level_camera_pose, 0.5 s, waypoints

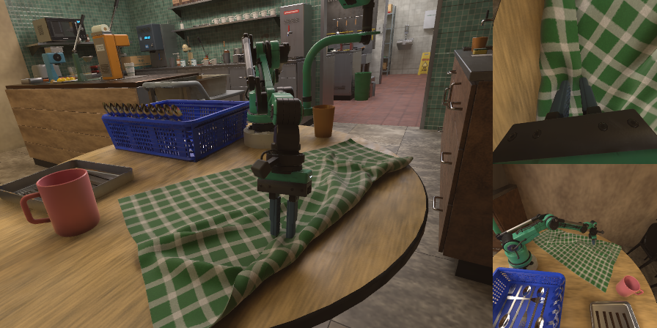R 37 262 385, -9 97 -23, -91 1 42, 15. Camera 278, -3 36 93, 100 8 0
R509565346491597477409501542015

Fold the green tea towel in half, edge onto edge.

R510566346491597478409501542008
